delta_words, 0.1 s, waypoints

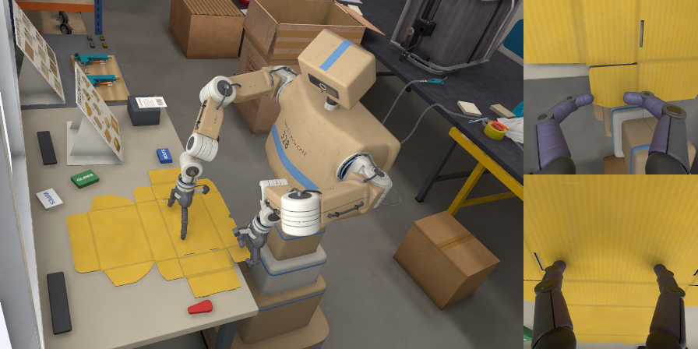R -47 1127 1082, -9 100 -4, 41 0 -91, 126, tips 0 -76 145, 0 75 146. L 182 1125 976, -18 98 7, -40 -14 90, 40, tips 0 25 130, 0 -32 132. Base. Camera 1942, 13 62 77, 98 -21 0

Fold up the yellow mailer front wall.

R right 1 down 10 away 1 tipaway 1 close 7t500504502i500499501 L left 10 up 20 away 10 tipaway 0 close 15t500500501i500515496 B500500500
